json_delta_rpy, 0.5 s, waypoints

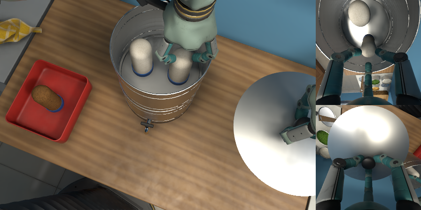R 561 -232 365, 0 0 -100, 0 100 0, 22, tips 0 -20 146, 17 12 146, -14 9 146. L 603 11 293, 0 0 -100, 82 57 0, 38, tips 0 27 147, 23 -13 147, -23 -14 146. Camera 368 -74 797, 21 13 -97, 54 -84 1

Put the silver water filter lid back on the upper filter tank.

{"right": {"position": {"x": -0.2, "y": 0.1, "z": 0.8}, "rotation": {"roll": -0.1, "pitch": -0.1, "yaw": 0.0}, "grip": 0.05, "thumb": {"thumb_x": -2.0, "thumb_y": 20.0, "thumb_z": -11.0}, "index": {"index_x": -26.1, "index_y": -14.9, "index_z": -17.0}, "middle": {"middle_x": 26.0, "middle_y": -12.9, "middle_z": -17.0}}, "left": {"position": {"x": -0.1, "y": 0.7, "z": 0.4}, "rotation": {"roll": 0.2, "pitch": -0.2, "yaw": 60.0}, "thumb": {"thumb_x": 0.0, "thumb_y": 0.1, "thumb_z": 0.0}, "index": {"index_x": -0.3, "index_y": -0.3, "index_z": 0.4}, "middle": {"middle_x": -0.1, "middle_y": 0.6, "middle_z": 0.0}}}
